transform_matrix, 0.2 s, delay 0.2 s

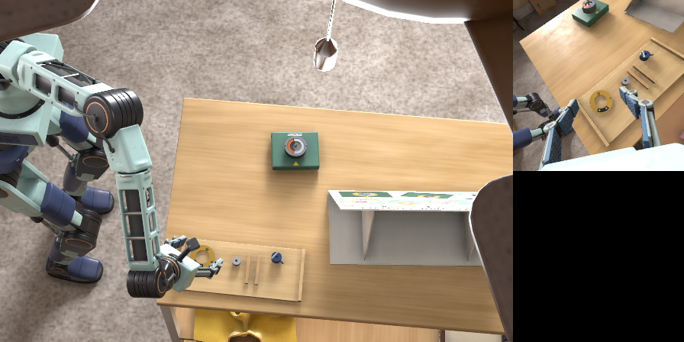R 491 -311 884, 28 51 -81, 88 -47 1, 92. Camera 655 -930 2807, -2 40 -92, 100 9 1
matrix: 0.374 0.884 0.281 0.491 0.718 -0.468 0.514 -0.311 0.586 0.010 -0.810 0.884; gripper: 0.092

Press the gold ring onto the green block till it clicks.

matrix: 0.394 0.871 0.295 0.493 0.709 -0.492 0.505 -0.309 0.585 0.010 -0.811 0.877; gripper: 0.077
